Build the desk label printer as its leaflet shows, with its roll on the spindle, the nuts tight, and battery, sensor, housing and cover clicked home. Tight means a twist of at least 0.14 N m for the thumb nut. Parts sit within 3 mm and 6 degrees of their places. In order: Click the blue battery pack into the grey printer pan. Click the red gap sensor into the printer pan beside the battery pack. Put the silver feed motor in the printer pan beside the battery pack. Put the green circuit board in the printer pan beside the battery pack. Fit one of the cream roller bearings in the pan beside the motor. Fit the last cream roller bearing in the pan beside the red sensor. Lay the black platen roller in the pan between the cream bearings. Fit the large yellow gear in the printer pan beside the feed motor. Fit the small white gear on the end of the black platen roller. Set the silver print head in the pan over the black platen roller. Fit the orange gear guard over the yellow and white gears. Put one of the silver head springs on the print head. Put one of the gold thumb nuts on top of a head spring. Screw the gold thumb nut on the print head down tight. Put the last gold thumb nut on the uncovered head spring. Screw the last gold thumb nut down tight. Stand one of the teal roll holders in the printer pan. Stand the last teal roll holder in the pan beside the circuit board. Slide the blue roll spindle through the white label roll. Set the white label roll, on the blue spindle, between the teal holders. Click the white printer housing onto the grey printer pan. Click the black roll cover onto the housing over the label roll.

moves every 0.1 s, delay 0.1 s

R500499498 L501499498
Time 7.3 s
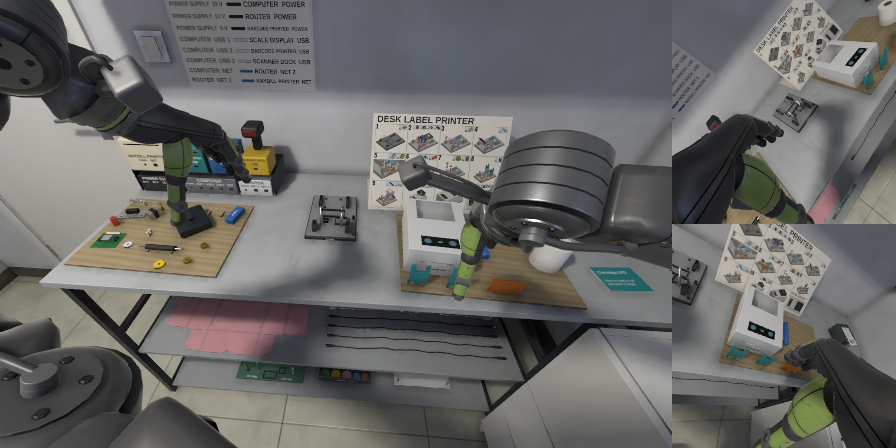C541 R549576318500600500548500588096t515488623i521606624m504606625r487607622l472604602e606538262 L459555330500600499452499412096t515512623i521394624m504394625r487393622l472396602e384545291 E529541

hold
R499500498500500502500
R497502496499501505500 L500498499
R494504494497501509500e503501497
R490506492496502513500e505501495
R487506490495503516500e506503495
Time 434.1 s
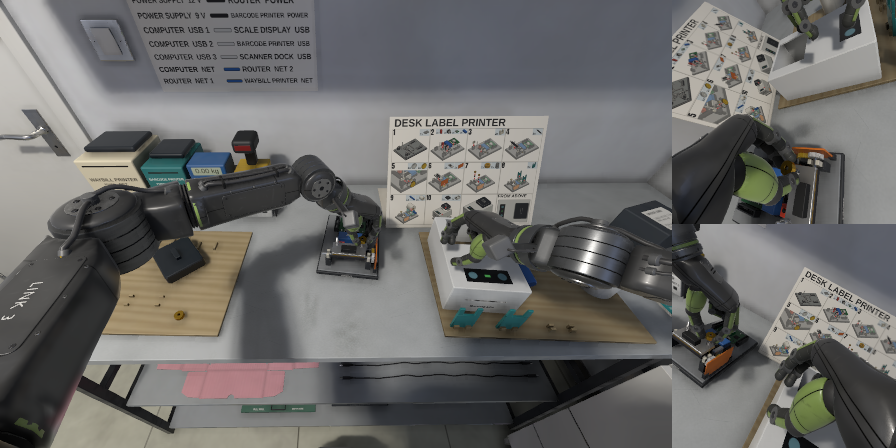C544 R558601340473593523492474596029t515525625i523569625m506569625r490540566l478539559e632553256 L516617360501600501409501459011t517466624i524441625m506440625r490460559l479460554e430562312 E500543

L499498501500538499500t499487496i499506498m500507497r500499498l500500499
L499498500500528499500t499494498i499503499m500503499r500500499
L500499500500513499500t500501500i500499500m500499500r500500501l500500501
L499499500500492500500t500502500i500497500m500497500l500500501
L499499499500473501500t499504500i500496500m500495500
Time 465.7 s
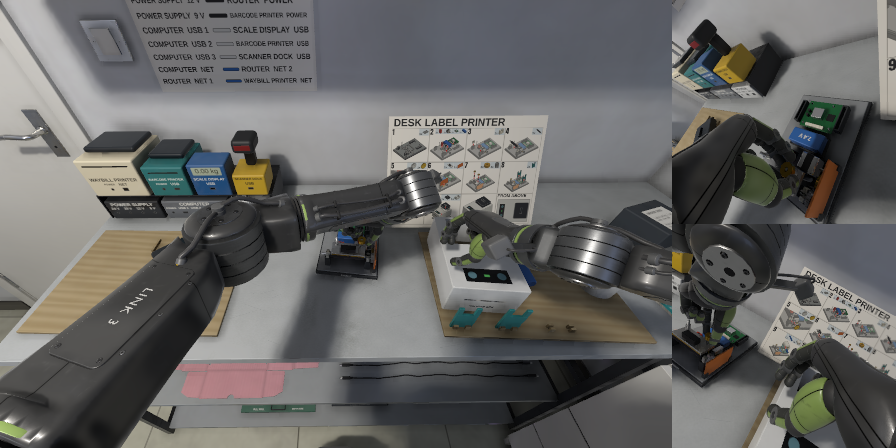C544 R557601340473593523492474596029t515525625i523569625m506569625r490540566l478539559e631553256 L517617361498600502572503431015t516469624i524439626m507437626r490460566l478461560e466565310 E500543

L497499498500551500500i500507499e448495508
L497499498500555500500t500495499i499502499m499503499
L498499498500555500500t501488497i499504498m499506498r500500498l500500498
L498500498500555500500t501484495i498506497m499508497r500500497e455498497
L498499499500550499500m500506498l501500497
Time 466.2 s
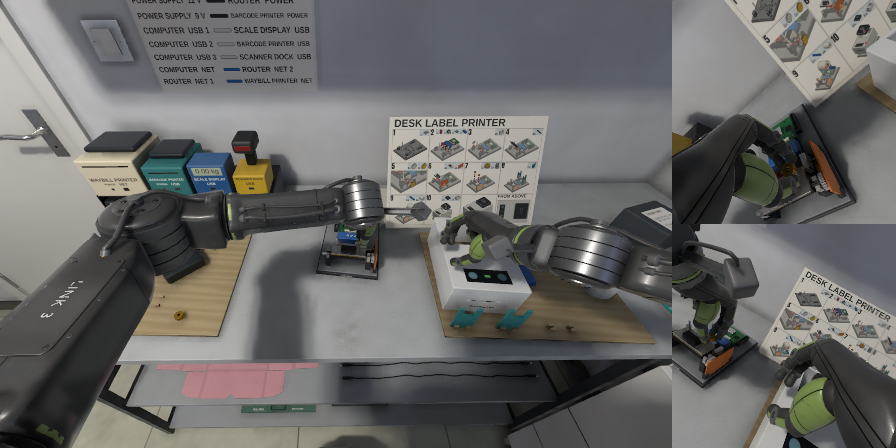C544 R558601339473593523492474596029t515525625i523569625m506569625r490540566l478539559e632553256 L517617361500600502481502402012t516468624i524442626m506440625r490460565l479461559e441563313 E500543

L498499500500544499500i498508497r500500497e477493497
L498499500500540499500t499488496r500500497l501499497
L498498501500538500500
L498499501500536500500r500500497l500500498
L498499501500535499500l500500498
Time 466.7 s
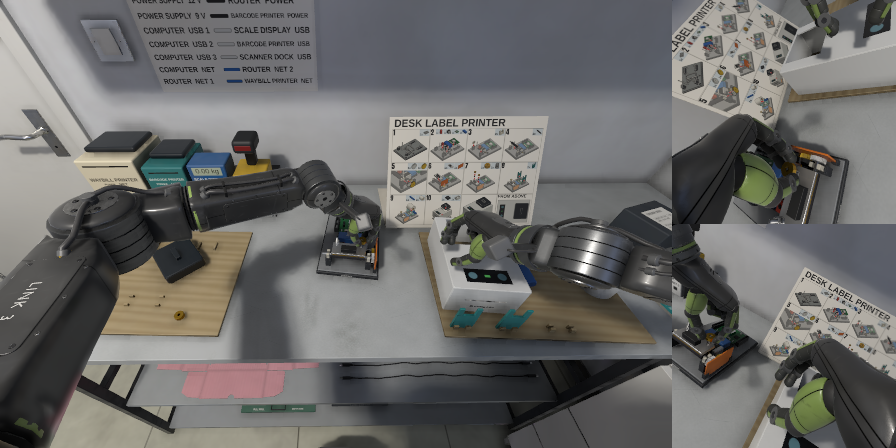C544 R558601340473593523492474596029t515525625i523569625m506569625r490540566l478539559e632553256 L517618360501600501417501445011t516467624i524442626m506440625r490460561l479460555e429562311 E500543

L498499502500536499500r500499497l500500498
L498498502500538499500
L498498502500537499500r500499498l500499498
L499499501500523499500
L499498501500508499500
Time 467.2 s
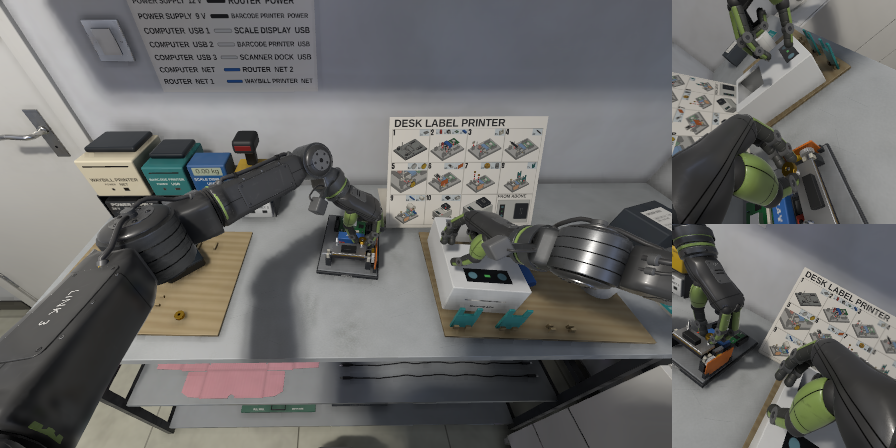C544 R558601340473593523492474596029t515525625i523569625m506569625r490540566l478539559e632553256 L517617361502600500400502508011t517467624i524442626m506440625r490459557l479460552e439568312 E500543

Lt498488497r500499499l500499499
hold
L499499499
Lt497488496r499498499
hold
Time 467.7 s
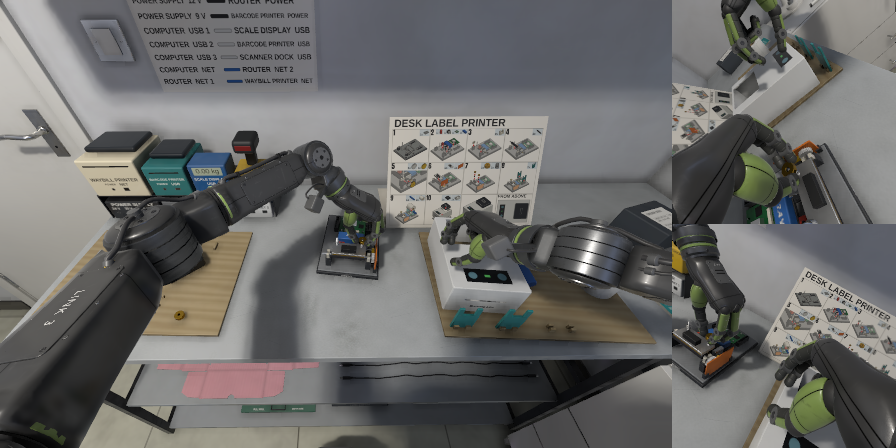C544 R558601340473593523492474596029t515525625i523569625m506569625r490540566l478539559e632553256 L517617361503600500401503511011t517468624i524442626m506440625r490458556l478458551e441568312 E500543

hold
L499499499
hold
hold
hold
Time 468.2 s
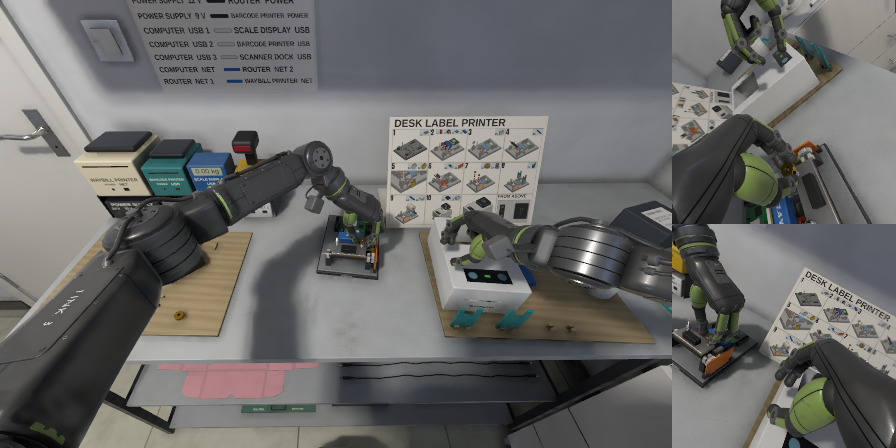C544 R558601340473593523492474596029t515525625i523569625m506569625r490540566l478539559e632553256 L517617361503600499401503510011t515468624i524443625m506440625r490457556l478458551e441568312 E500543

Lt500488496i498506498
L499499500500501500500t500494499i499503499m500503499
L499499501500499500500t500501500i500499500m500499500
L499499502500485501500t500502500i500498500m500498500
L498499501500469501500t499504500i500496500m500495500
L498499499500463500500t499504500i500497500
L499498498500463499500t500503500
